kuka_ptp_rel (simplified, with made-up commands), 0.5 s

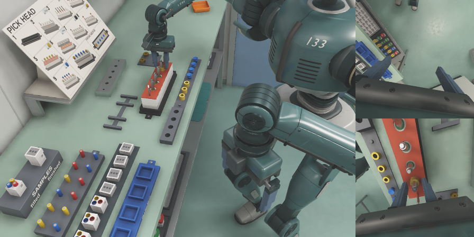R joints 105 101 -111 119 -95 86 -27, 304 -462 88, 0 0 -100, 71 -71 0, 34. L joints 99 46 -77 96 -81 109 -128, 466 229 265, 0 0 -100, 0 100 0, 110. Torso joints 429. Base. Camera 745 491 822, -33 -63 -70, -86 51 -6

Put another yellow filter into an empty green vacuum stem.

R: PTP_REL {A1 -0.47, A2 -3.39, A3 5.14, A4 9.31, A5 3.04, A6 4.40, A7 12.32}
R: GRIP(36.9)
L: PTP_REL {A1 0.00, A2 -0.06, A3 -0.01, A4 -0.06, A5 -0.01, A6 0.01, A7 -0.01}
